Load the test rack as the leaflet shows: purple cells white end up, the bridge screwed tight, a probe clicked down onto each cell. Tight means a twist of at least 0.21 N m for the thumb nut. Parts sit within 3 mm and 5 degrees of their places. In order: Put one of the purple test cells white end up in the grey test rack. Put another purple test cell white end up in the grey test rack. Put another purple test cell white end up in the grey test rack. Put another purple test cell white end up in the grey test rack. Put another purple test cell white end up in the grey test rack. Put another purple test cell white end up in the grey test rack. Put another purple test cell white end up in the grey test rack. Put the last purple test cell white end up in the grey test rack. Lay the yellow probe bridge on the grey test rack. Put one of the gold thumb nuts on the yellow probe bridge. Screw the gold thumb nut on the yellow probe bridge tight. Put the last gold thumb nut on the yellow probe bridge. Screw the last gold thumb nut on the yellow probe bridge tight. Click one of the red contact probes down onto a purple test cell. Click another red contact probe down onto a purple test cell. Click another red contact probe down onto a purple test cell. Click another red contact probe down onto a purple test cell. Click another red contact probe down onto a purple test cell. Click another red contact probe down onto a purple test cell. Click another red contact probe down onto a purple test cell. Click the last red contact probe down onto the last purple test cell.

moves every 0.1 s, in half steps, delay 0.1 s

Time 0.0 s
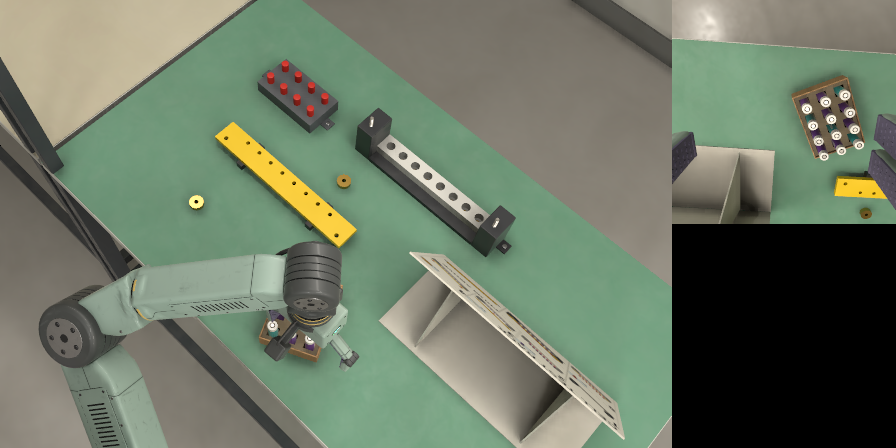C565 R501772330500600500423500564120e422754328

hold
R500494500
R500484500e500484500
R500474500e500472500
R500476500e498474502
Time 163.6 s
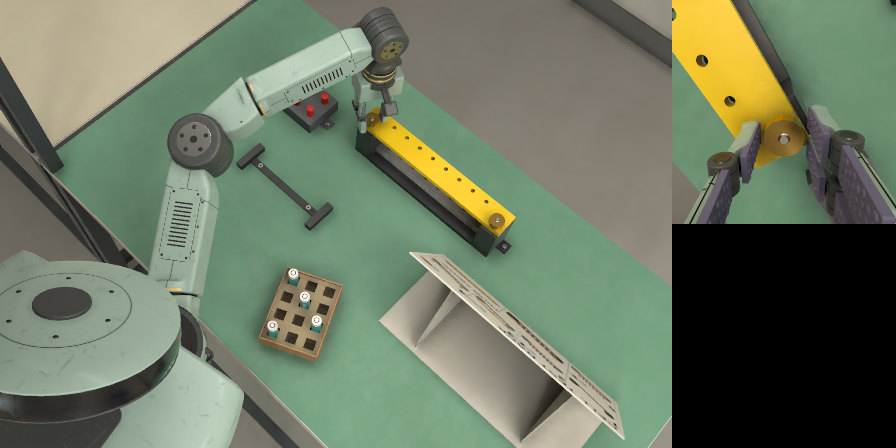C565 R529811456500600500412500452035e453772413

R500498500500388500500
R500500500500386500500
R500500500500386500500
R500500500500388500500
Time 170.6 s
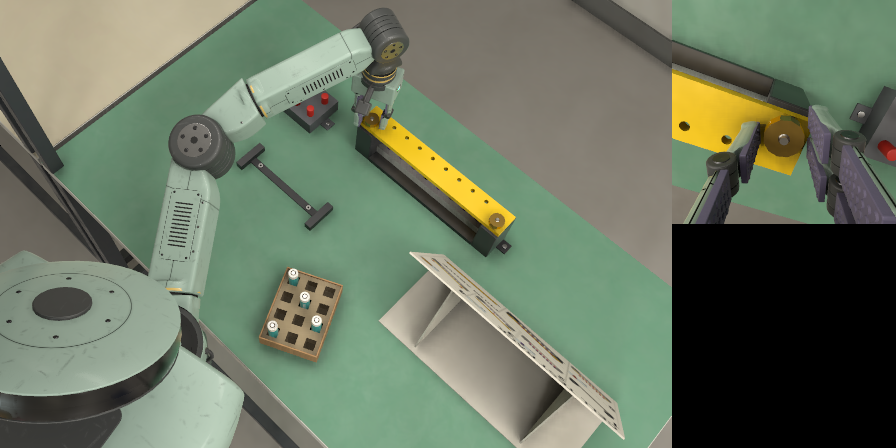C565 R529811456500600500408500539036e454774413

R495440505500482500500
R474434527500456500500
R450452555500428500500
R434484572500414500500
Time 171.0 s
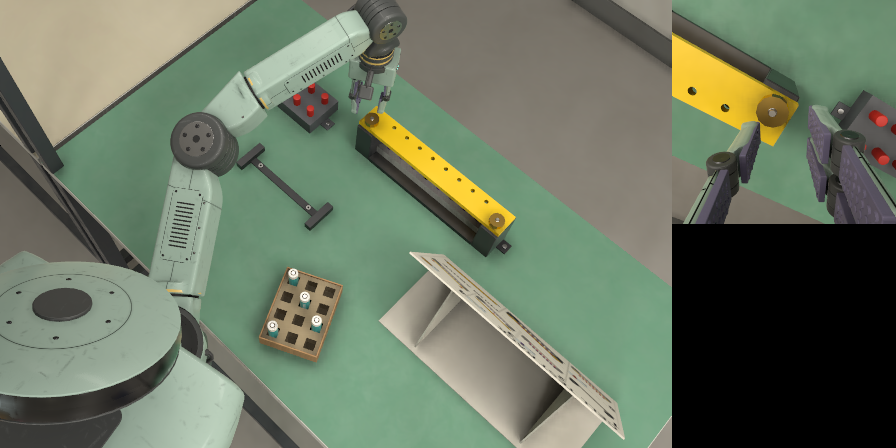C565 R524799462500600500400500508036e455768411

R429516575500414500500
R429540575500414500500
R437556569502416500500
R458564546502428500500
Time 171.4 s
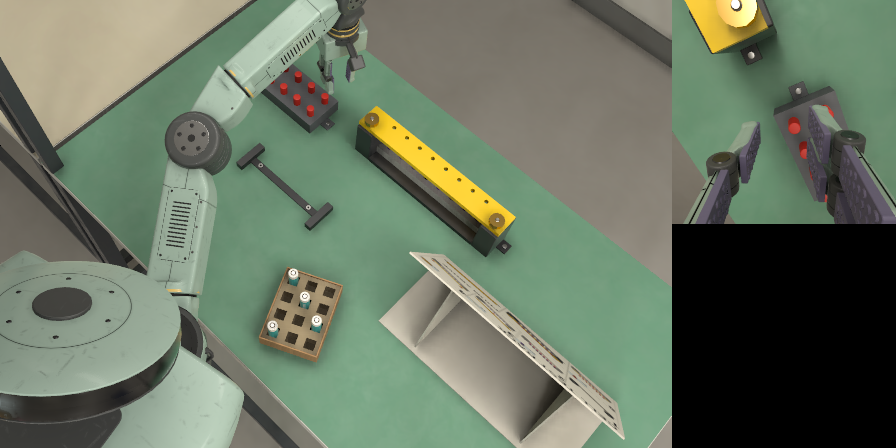C565 R509806477500600500415500447036e452771412

R479560522502448500500
R492540509500472500500
R497516504500490500500
hold
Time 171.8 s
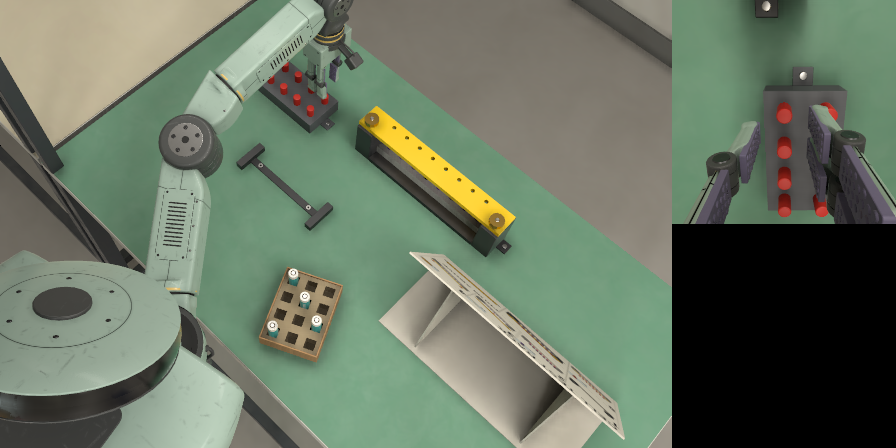C565 R506815480500600500431500427036e449775414

hold
R500520500500502500489
R500540498
R500548498
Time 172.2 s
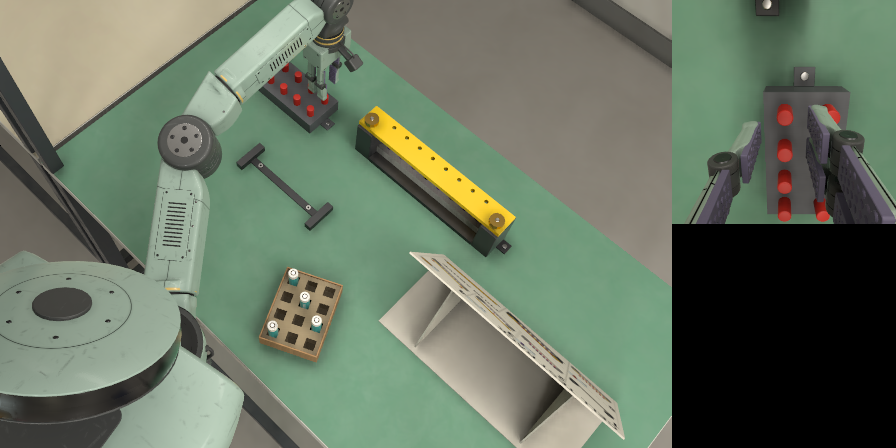C565 R506819480500600500431500428029e447777414

R500544500
R498538500
R498532500
R502518500
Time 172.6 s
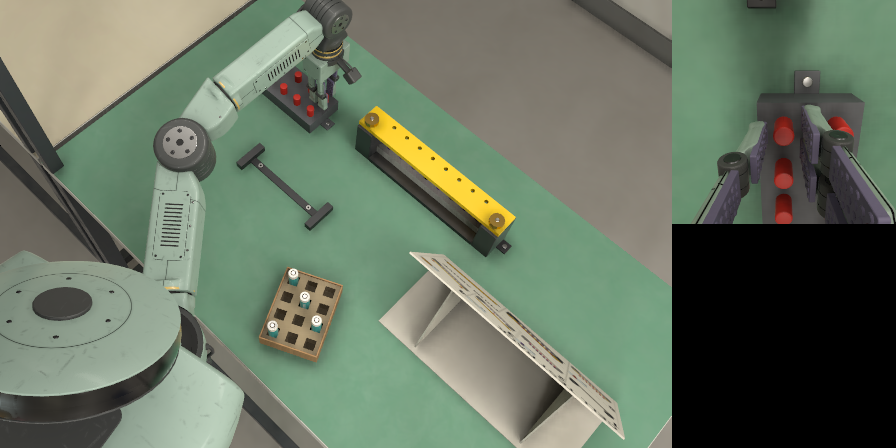C565 R506827480500600500431500428025e445781415

hold
hold
hold
R500500500500500500475
hold
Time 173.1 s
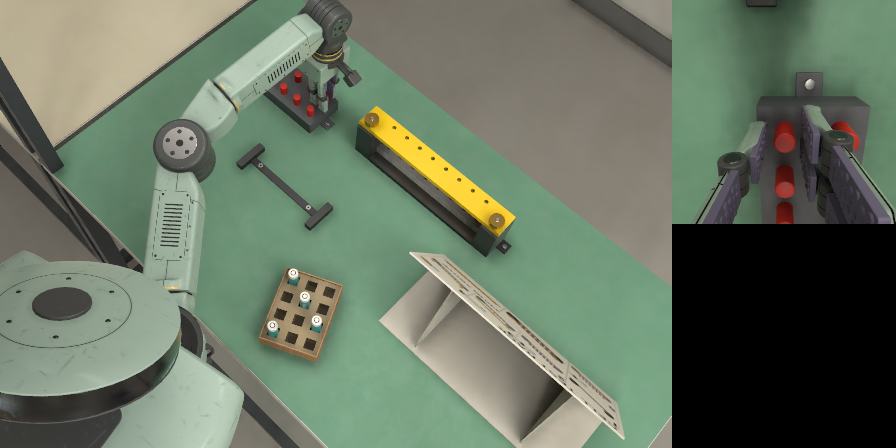C565 R506828480500600500431500428025e445781415

hold
hold
hold
hold
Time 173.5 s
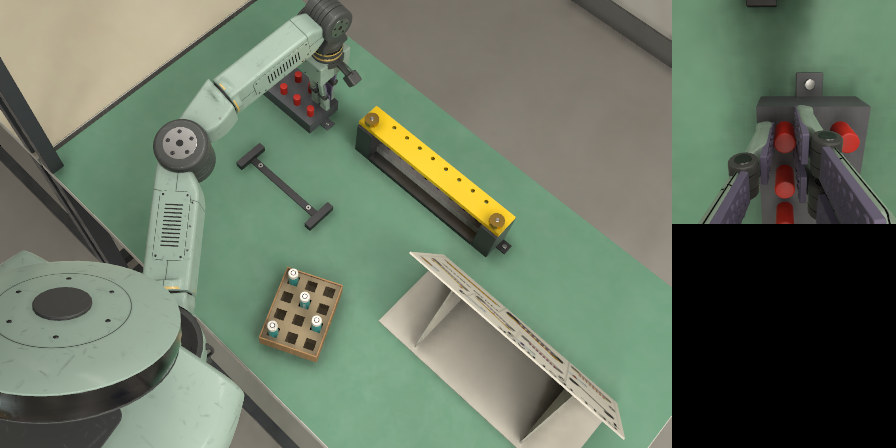C565 R506828480500600500431500428014e445781415

hold
hold
hold
hold
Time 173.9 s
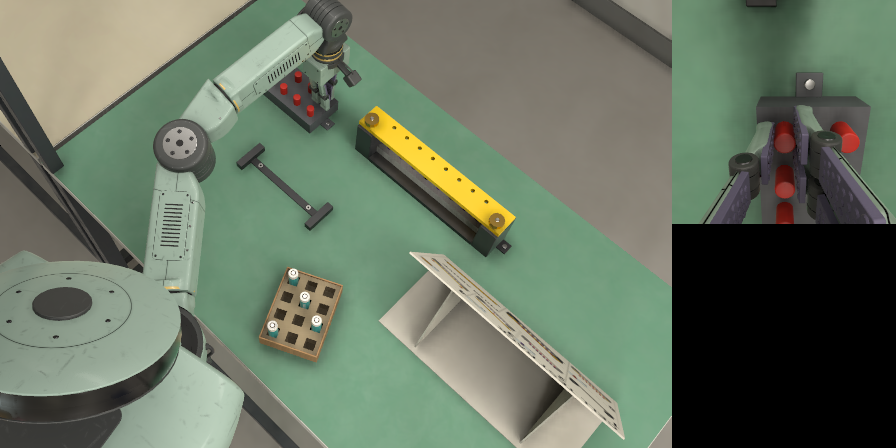C565 R506828480500600500431500428014e445781415

R500470500
R500440498
R507414493
R515406485
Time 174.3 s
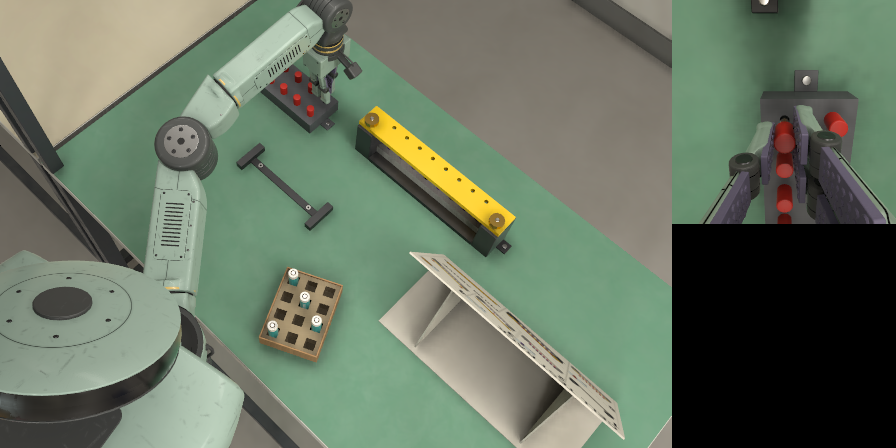C565 R507817480501600500431500428013e448776414

R533408470
R550424455
R565440444
R570458437
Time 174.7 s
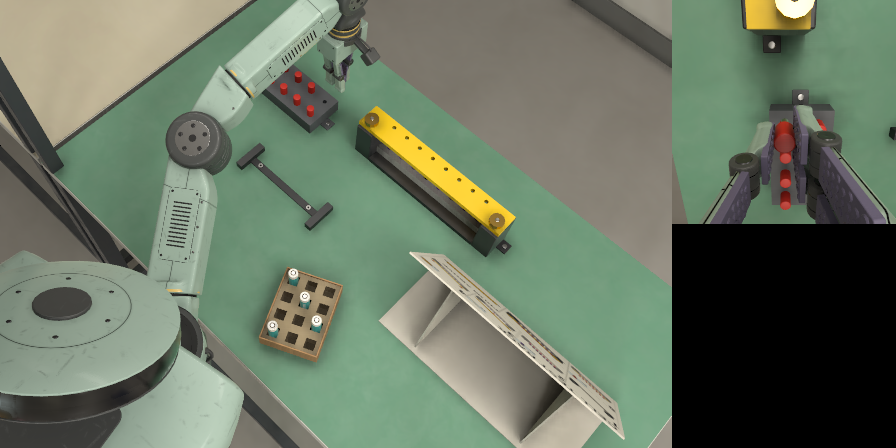C565 R516800471500600500431500428013e455767411

R578472430
R580480429
R580486429
R580490429500500500500
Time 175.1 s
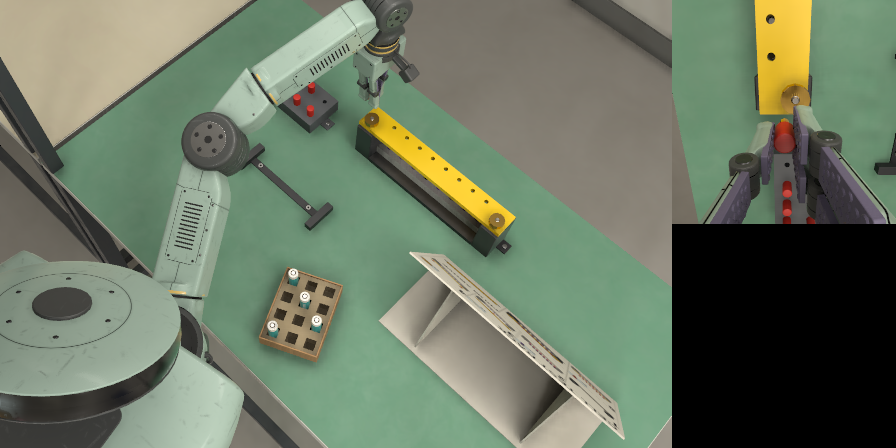C565 R533796456500600500431500428013e463765409

R580490429
R580490429
R580490429
R580490429
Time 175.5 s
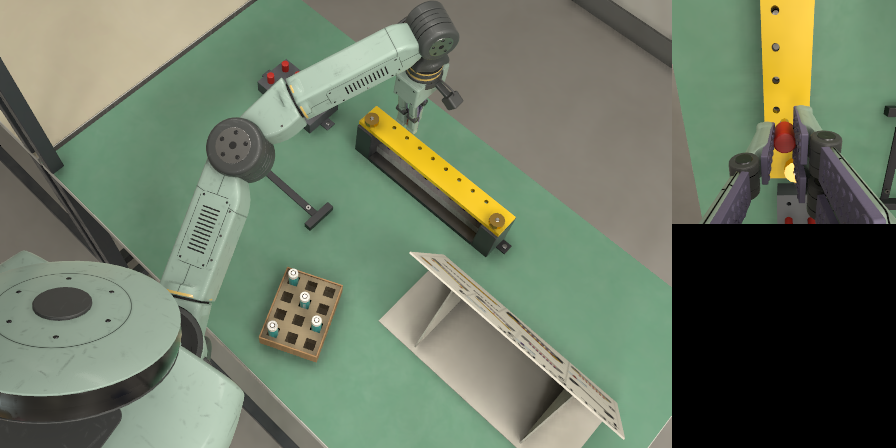C565 R551793441500600500431500428013e474763404

R580490429
R580490429
R580490429
R580494429
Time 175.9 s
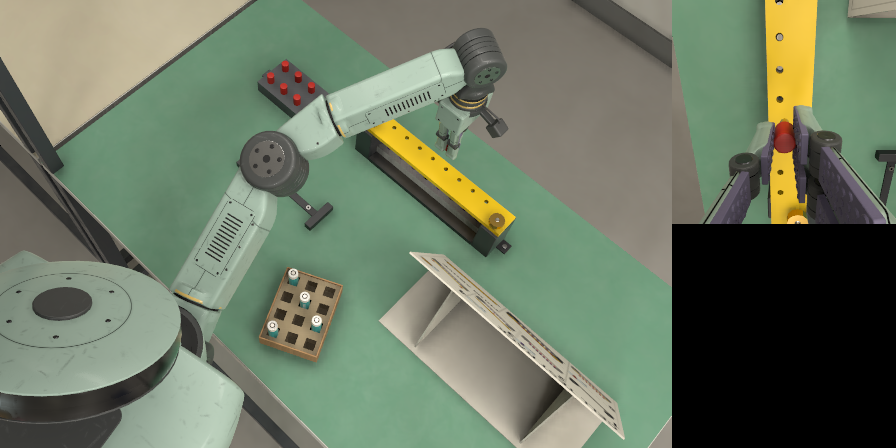C565 R569791426500600500431500428013e490762396

R578506430
R572522435
R550542457
R524550481
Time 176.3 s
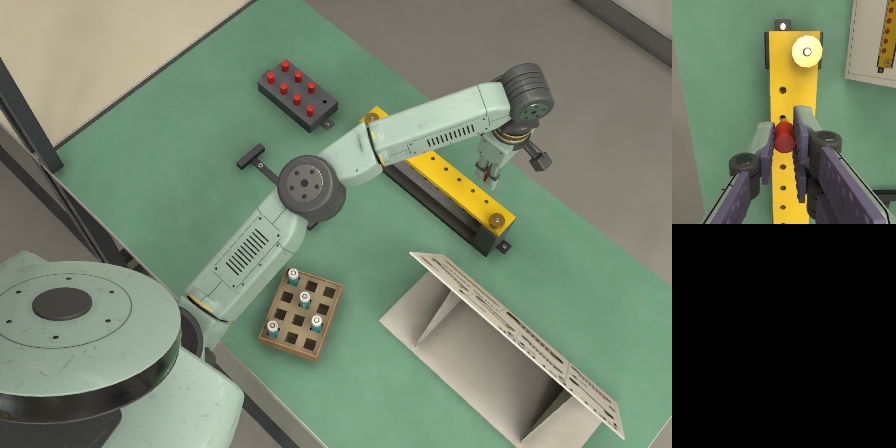C565 R583796413499600500431500428013e502764388

R509536496
hold
R500502498
hold
